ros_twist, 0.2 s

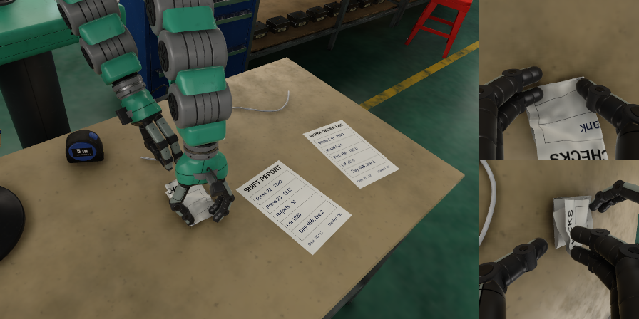R 696 -23 57, 68 2 -74, 73 -15 67, 22, tips 0 -20 146, 12 19 147, -12 19 147. L 824 -44 18, 20 -7 -98, -45 -89 -3, 33, tips 0 26 146, 12 -25 146, -12 -24 146. Camera 1099 -372 602, -39 60 -70, 74 66 14

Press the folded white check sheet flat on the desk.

right_twist: {linear: {x: 0.009, y: 0.002, z: -0.030}, angular: {x: -0.09, y: -0.20, z: 0.05}}
right_gripper: {position: 0.022}
right_thumb: {thumb_x: 0.000, thumb_y: 0.000, thumb_z: 0.000}
right_index: {index_x: 0.000, index_y: 0.000, index_z: 0.000}
right_middle: {middle_x: 0.000, middle_y: 0.000, middle_z: 0.000}
left_twist: {linear: {x: 0.000, y: 0.000, z: 0.000}, angular: {x: 0.00, y: 0.00, z: 0.00}}
left_gripper: {position: 0.037}
left_thumb: {thumb_x: 0.000, thumb_y: 0.000, thumb_z: 0.000}
left_index: {index_x: 0.000, index_y: 0.000, index_z: 0.000}
left_middle: {middle_x: 0.000, middle_y: -0.003, middle_z: 0.005}
